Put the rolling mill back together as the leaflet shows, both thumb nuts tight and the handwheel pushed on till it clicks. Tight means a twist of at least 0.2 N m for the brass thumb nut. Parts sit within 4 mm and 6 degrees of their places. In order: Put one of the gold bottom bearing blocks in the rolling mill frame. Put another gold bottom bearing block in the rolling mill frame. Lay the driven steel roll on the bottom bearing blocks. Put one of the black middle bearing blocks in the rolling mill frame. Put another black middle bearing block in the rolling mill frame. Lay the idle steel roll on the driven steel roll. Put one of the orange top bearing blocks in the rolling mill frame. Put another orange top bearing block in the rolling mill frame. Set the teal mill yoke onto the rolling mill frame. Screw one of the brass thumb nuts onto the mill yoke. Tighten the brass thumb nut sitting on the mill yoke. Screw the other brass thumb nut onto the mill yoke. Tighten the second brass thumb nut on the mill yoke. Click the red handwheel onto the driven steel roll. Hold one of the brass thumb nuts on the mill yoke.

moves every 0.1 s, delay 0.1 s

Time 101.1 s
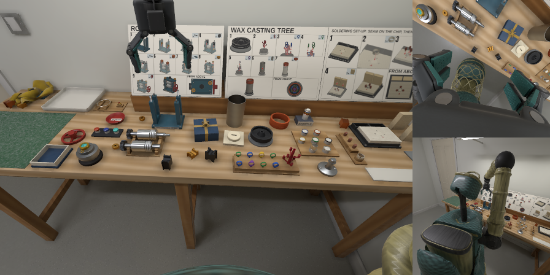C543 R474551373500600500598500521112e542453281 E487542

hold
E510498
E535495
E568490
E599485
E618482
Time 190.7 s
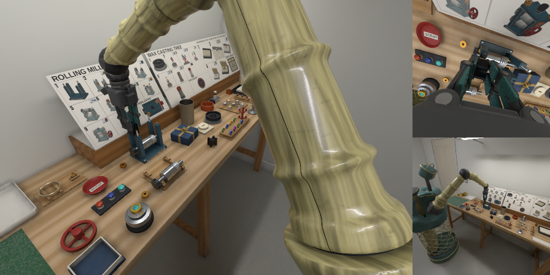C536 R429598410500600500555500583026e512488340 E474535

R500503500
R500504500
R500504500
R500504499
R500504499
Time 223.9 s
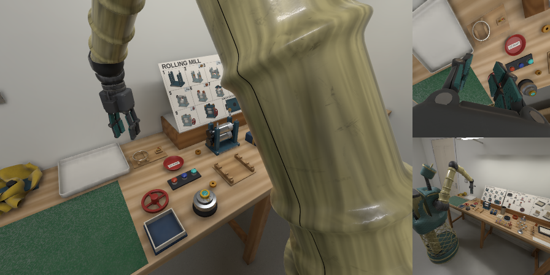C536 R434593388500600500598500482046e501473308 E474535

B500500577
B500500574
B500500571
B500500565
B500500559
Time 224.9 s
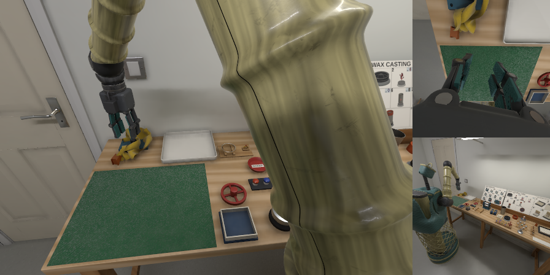C536 R434593388500600500598500482046e499473308 E474535

hold
hold
hold
hold
R498502501
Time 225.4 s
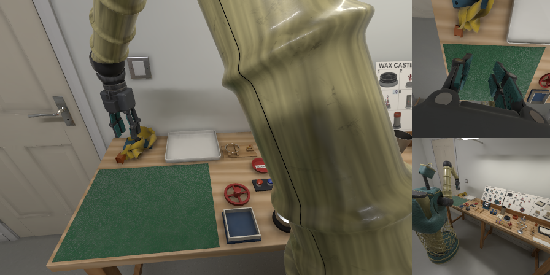C536 R434593389500600500598500482046e498473308 E474535

R495505503
R487512509
R478519514
R474526518
R473528519
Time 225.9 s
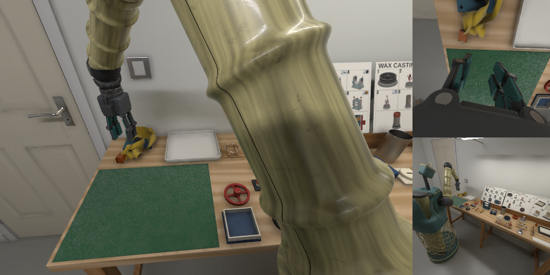C536 R427599393500600500598500482046e493478313 E474535

R472529519
R473529518
R478528514
R484526510501499501500
R491524507
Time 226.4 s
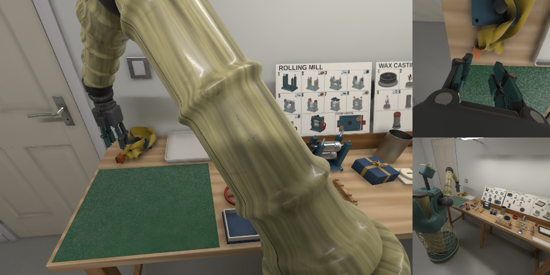C536 R414615403501600499599499483046e481493324 E474535

R496524505
R497522504e500512513
R497519502e505511516
R499512502e504507512
R499506500e501503505
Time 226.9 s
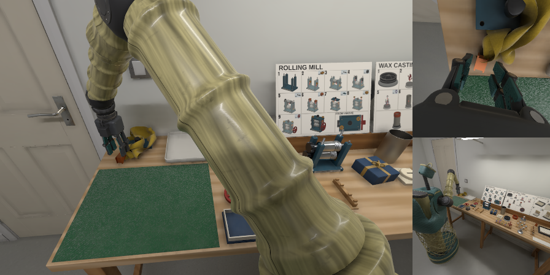C536 R411627405500600500599500483046e479501332 E474535

hold
hold
hold
R501502500
R500505500
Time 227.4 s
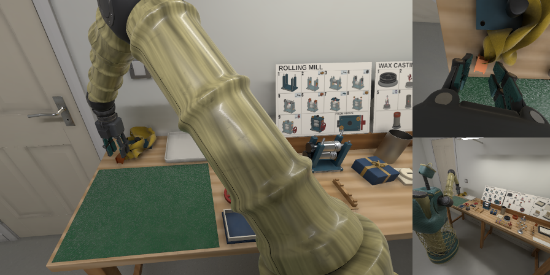C536 R411628405500600500599500483046e479502333 E474535

R500510501
R500513502
R500511501
R500505500
R500501499
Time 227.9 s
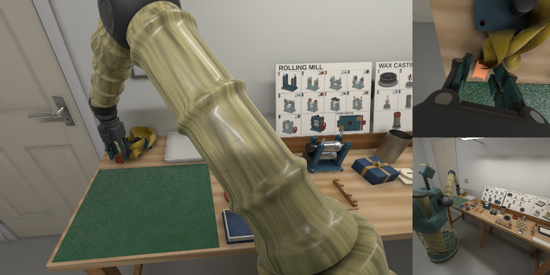C536 R411633406500600500599500483046e478505335 E474535

R500500499500500500469
hold
hold
hold
hold
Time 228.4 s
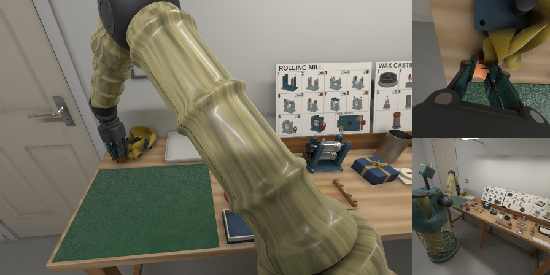C536 R411633406500600500599500483026e478505335 E474535

hold
R500496500
R500492499
R500481498
R500471497
R502466497500497500500
R506468496500494500500
